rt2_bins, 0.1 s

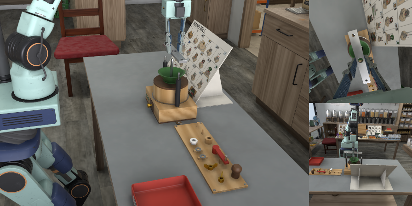R 549 110 1079, 0 -1 -100, 100 1 0, 30. Base. Camera 141 -1052 1521, 24 84 -49, 96 -27 2

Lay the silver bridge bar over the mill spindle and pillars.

0 127 130 122 128 128 128 255 128 128 128
